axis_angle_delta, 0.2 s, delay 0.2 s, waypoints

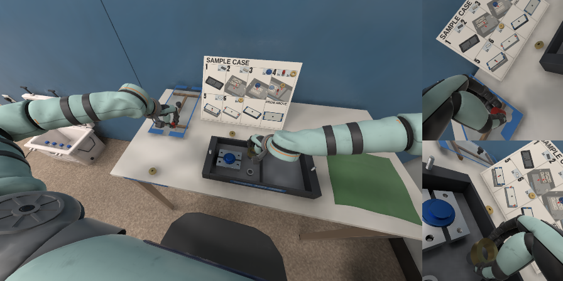R 449 -60 910, 0 0 -100, 89 46 0, 38, tips 13 14 104, 18 65 105, 3 64 105. L 452 270 987, 1 0 -100, -97 25 -1, 9, tips 13 -27 104, 18 -48 105, 3 -50 106. Base. Head 14 49. Camera 113 20 1401, 57 16 -80, 25 -97 -2

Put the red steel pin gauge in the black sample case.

right position: -0.1 -0.1 -0.8; rotation: 0.65 -0.66 0.39 0.1; gripper: 2.4; thumb: 0.0 0.7 -0.1; index: 0.0 -0.5 0.0; middle: 0.0 -0.2 -0.1
left position: -0.7 -1.2 0.0; rotation: -0.04 0.06 -1.00 1.0; gripper: 0.0; thumb: -0.1 -0.5 -0.1; index: -0.1 0.2 0.0; middle: 0.0 0.4 -0.1
base: 0.1 0.0 0.0
